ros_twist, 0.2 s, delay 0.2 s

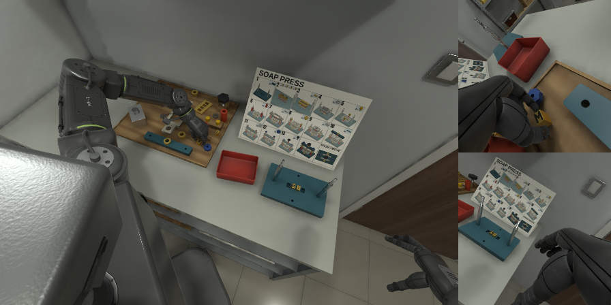R 542 -187 251, -10 26 -96, 72 68 12, 81, tips 13 -10 103, 18 89 104, 3 90 105, -11 90 102, -24 88 86. L 352 457 30, 1 0 -100, -51 86 0, 15, tips 13 -20 104, 13 -58 105, 5 -37 62, -8 -34 56, -18 -33 50. Base. Camera 187 -57 753, 29 47 -83, 88 -47 4

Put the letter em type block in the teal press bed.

right_twist: {linear: {x: 0.000, y: 0.000, z: 0.000}, angular: {x: 0.00, y: 0.00, z: 0.00}}
right_gripper: {position: 0.081}
right_thumb: {thumb_x: 0.000, thumb_y: 0.000, thumb_z: 0.000}
right_index: {index_x: 0.000, index_y: 0.000, index_z: 0.000}
right_middle: {middle_x: 0.000, middle_y: 0.000, middle_z: 0.000}
right_ring: {ring_x: 0.000, ring_y: 0.000, ring_z: 0.000}
right_little: {little_x: 0.000, little_y: 0.000, little_z: 0.000}
left_twist: {linear: {x: -0.004, y: -0.001, z: -0.006}, angular: {x: 0.00, y: 0.00, z: 0.00}}
left_gripper: {position: 0.006}
left_thumb: {thumb_x: 0.000, thumb_y: 0.000, thumb_z: 0.000}
left_index: {index_x: 0.000, index_y: 0.009, index_z: 0.000}
left_middle: {middle_x: 0.000, middle_y: 0.000, middle_z: 0.000}
left_ring: {ring_x: 0.000, ring_y: 0.000, ring_z: 0.000}
left_little: {little_x: 0.000, little_y: 0.000, little_z: 0.000}
cmd_vel: {linear: {x: 0.000, y: 0.000}, angular: {z: 0.00}}
